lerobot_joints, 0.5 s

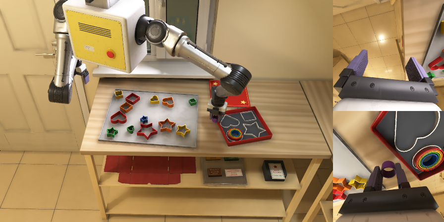R joints -39 75 -18 108 49 -44 31, 185 -497 87, 0 0 -100, 5 -100 0, 34. L joints -42 -9 25 138 10 -96 -24, 111 324 148, 0 0 -100, 0 -100 0, 94. Torso joints 653. Base. Camera -1067 -747 1319, 66 29 -69, 40 -92 0
{"right_j1.pos": -38.6, "right_j2.pos": 74.8, "right_j3.pos": -18.2, "right_j4.pos": 108.3, "right_j5.pos": 48.8, "right_j6.pos": -43.6, "right_j7.pos": 30.7, "right_grip.pos": 36, "left_j1.pos": -41.8, "left_j2.pos": -9.1, "left_j3.pos": 25.0, "left_j4.pos": 138.1, "left_j5.pos": 10.2, "left_j6.pos": -96.4, "left_j7.pos": -23.5, "left_grip.pos": 100, "t1.pos": 653.5, "forward.pos": 0.0, "left.pos": 0.0, "turn_left.pos": 0.0}

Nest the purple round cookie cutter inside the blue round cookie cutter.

{"right_j1.pos": -42.5, "right_j2.pos": 82.3, "right_j3.pos": -20.2, "right_j4.pos": 94.8, "right_j5.pos": 68.8, "right_j6.pos": -28.9, "right_j7.pos": 12.9, "right_grip.pos": 33, "left_j1.pos": -41.8, "left_j2.pos": -9.1, "left_j3.pos": 25.0, "left_j4.pos": 138.1, "left_j5.pos": 10.1, "left_j6.pos": -96.4, "left_j7.pos": -23.5, "left_grip.pos": 100, "t1.pos": 653.5, "forward.pos": 0.0, "left.pos": 0.0, "turn_left.pos": 0.0}
